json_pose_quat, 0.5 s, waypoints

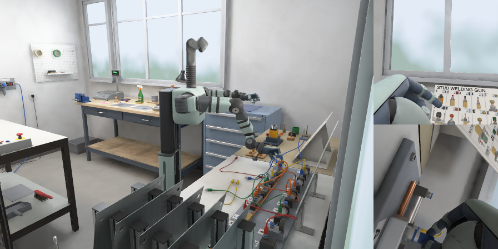R 623 -195 71, 48 -77 -42, 88 41 24, 0, tips 10 31 104, 13 50 106, 6 38 52, -8 37 47. L 450 378 313, 52 -73 -43, -83 -33 -44, 16, tips 13 -19 104, 13 -60 105, 5 -36 62, -8 -33 56. Base. Camera 543 -1622 632, -30 92 -25, 95 31 -1
{"right": {"position": [0.623, -0.195, 0.071], "rotation": [0.502, 0.505, 0.674, -0.197], "gripper": 0.000, "thumb": [0.010, 0.031, 0.104], "index": [0.013, 0.050, 0.106], "middle": [0.006, 0.038, 0.052], "ring": [-0.008, 0.037, 0.047]}, "left": {"position": [0.450, 0.378, 0.313], "rotation": [0.116, 0.629, -0.565, 0.520], "gripper": 0.016, "thumb": [0.013, -0.019, 0.104], "index": [0.013, -0.060, 0.105], "middle": [0.005, -0.036, 0.062], "ring": [-0.008, -0.033, 0.056]}, "base": [0.000, 0.000, 0.000]}

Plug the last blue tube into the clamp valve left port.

{"right": {"position": [0.619, -0.186, 0.079], "rotation": [0.497, 0.505, 0.677, -0.199], "gripper": 0.004, "thumb": [0.010, 0.029, 0.104], "index": [0.013, 0.053, 0.106]}, "left": {"position": [0.485, 0.321, 0.283], "rotation": [0.202, 0.590, -0.672, 0.400], "middle": [0.005, -0.037, 0.062]}}
